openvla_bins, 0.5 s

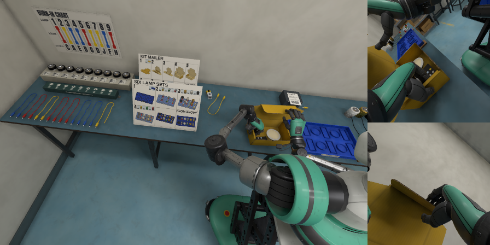R 582 -43 960, -1 -61 79, 4 -79 -61, 33, tips 15 23 124, 21 71 126, 3 71 125, -13 71 121, -27 74 109. L 435 71 1069, -5 57 82, -97 -21 9, 3, tips 15 -35 124, 20 -54 125, 4 -52 124, -12 -49 121, -26 -50 109. Base. Camera 1746, 5 -57 -82

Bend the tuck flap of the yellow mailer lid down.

150 146 121 81 125 126 86 128 128 128 128 129 128 129 129 128 128 128 128 128 128 128 128 128 128 128 128 128 0 128 128 128 128 128 128 128 128 128 128 128 128 128 128 128 128 128 128
